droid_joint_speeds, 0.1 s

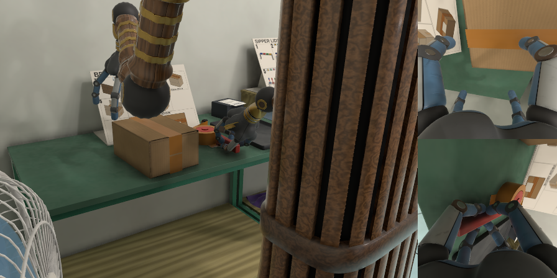R joints -20 -28 9 112 -9 -40 60, 517 -229 835, 71 -1 -70, 52 -66 54, 15, tips 0 -18 177, 11 -3 172, -20 16 172, -28 5 178. L joints 3 19 -23 100 5 -110 66, 662 91 997, 14 0 -99, -71 -70 -10, 179, tips 0 99 179, 100 0 179, 0 -100 179, -100 0 179. Torso joints 553. Base. Camera -439 622 1296, 73 -59 -33, -63 -78 1

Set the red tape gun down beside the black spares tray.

[-0.01, -0.02, 0.02, 0.10, 0.03, -0.08, -0.03, 0.92, 0.000, 0.000, 0.000, 0.012, 0.002, -0.003, 0.001, 0.011, -0.003, -0.010, 0.005, 0.002, 0.00, 0.00, 0.01, 0.00, -0.01, 0.00, 0.02, 0.18, 0.000, 0.000, 0.000, -0.027, 0.000, 0.001, 0.000, 0.035, 0.001, 0.027, 0.000, 0.001, 0.000, 0.000, 0.000, 0.00]
